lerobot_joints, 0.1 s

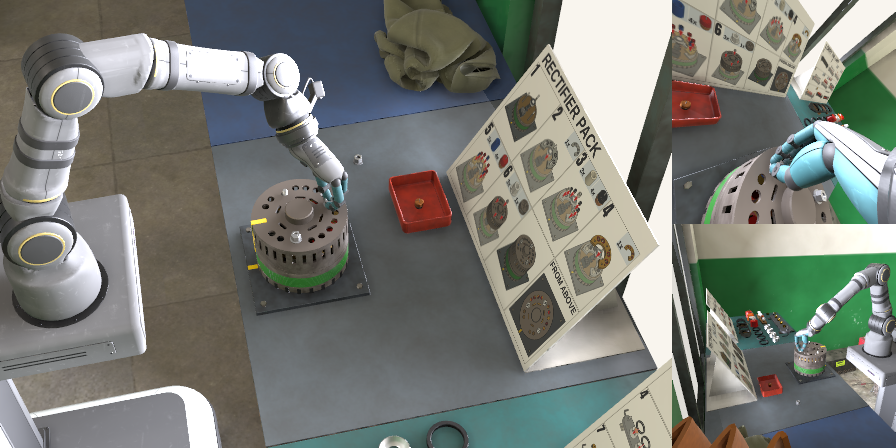R joints -10 14 5 105 -44 59 98, 496 11 130, 0 0 -100, 49 -87 0, 0, tips 15 35 103, 20 45 104, 6 47 104. Torso joints 495. Base. Camera 315 -1001 1279, 12 64 -76, 98 -21 -2
{"j1.pos": -9.7, "j2.pos": 14.5, "j3.pos": 5.3, "j4.pos": 104.9, "j5.pos": -44.3, "j6.pos": 58.8, "j7.pos": 98.2, "grip.pos": 0, "thumb_x.pos": 14.5, "thumb_y.pos": 34.7, "thumb_z.pos": 102.9, "index_x.pos": 19.6, "index_y.pos": 44.5, "index_z.pos": 104.4, "middle_x.pos": 5.6, "middle_y.pos": 47.3, "middle_z.pos": 104.2, "t1.pos": 495.1, "forward.pos": 0.0, "left.pos": 0.0, "turn_left.pos": 0.0}

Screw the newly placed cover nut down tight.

{"j1.pos": -9.7, "j2.pos": 14.5, "j3.pos": 5.2, "j4.pos": 105.0, "j5.pos": -44.4, "j6.pos": 58.9, "j7.pos": 98.5, "grip.pos": 0, "thumb_x.pos": 14.0, "thumb_y.pos": 37.7, "thumb_z.pos": 101.8, "index_x.pos": 19.0, "index_y.pos": 42.0, "index_z.pos": 103.4, "middle_x.pos": 4.6, "middle_y.pos": 44.3, "middle_z.pos": 103.2, "t1.pos": 495.1, "forward.pos": 0.0, "left.pos": 0.0, "turn_left.pos": 0.0}
